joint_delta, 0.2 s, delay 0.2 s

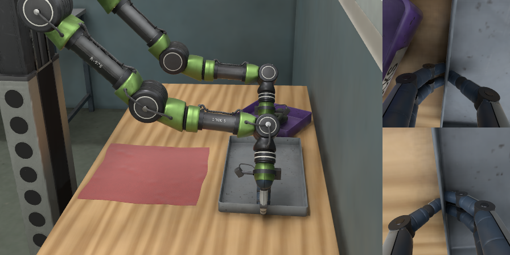R joints -4 38 45 -40 -86 -83, 680 -250 21, 0 0 -100, -2 100 0, 0, tips 0 -12 144, 12 4 145, -12 4 145. L joints 4 36 49 40 -88 84, 671 192 23, 0 0 -100, 2 -100 0, 0, tips 0 8 145, 12 -8 147, -12 -8 147. Torso joints 658. Base. Camera 701 -1512 877, -16 89 -43, 99 16 -3

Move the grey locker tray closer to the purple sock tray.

R499489560501462469511t500493501i500509500m500509500 L500492555501464530510t500507500i500492500m500492500 B500500500
